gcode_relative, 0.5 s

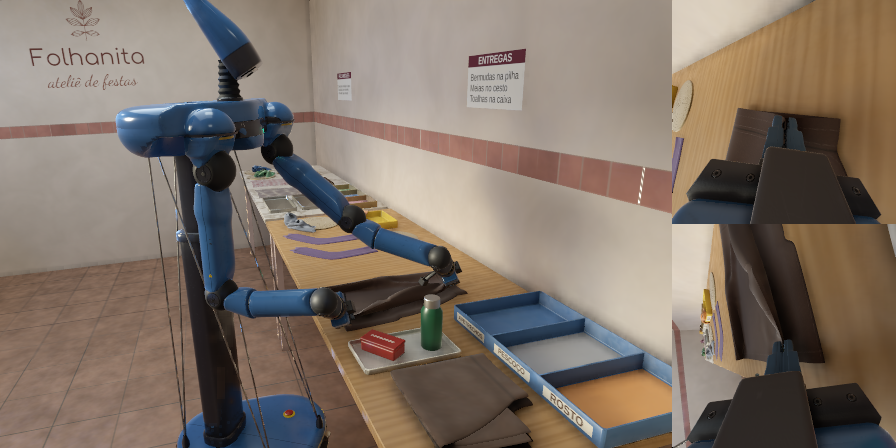R 399 -53 35, 9 81 -58, 36 -57 -74, 3. L 696 294 35, 18 74 -64, 41 -65 -64, 8. Base. Camera 755 -1350 720, -28 92 -28, 96 28 -4

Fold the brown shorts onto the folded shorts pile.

T1 G91 G1 X3.8 Y-6.8 Z0.1 A0.2 B-0.1 C0.0 S30.3
T2 G91 G1 X2.6 Y-3.8 Z0.5 A-0.8 B-0.7 C-0.2 S29.9
